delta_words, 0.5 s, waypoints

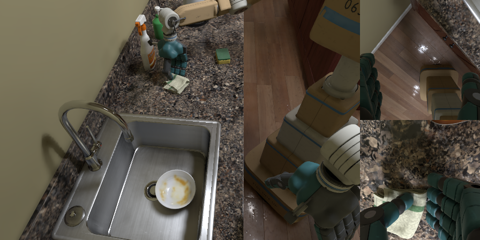R -97 751 931, -4 99 -10, 39 11 91, 24, tips 0 -26 180, 43 24 183, 14 24 183, -14 24 183, -43 24 183. L 254 613 200, 0 100 0, -58 0 82, 156, tips 0 97 180, 43 -93 183, 14 -93 183, -14 -93 183, -43 -93 183. Camera 1650, -6 77 64, 100 8 0

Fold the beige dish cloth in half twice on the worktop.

R right 3 down 3 away 7 tipnear 2 tipleft 1 close 24t500521493i500491498m500491498r500491498l500491498 L right 0
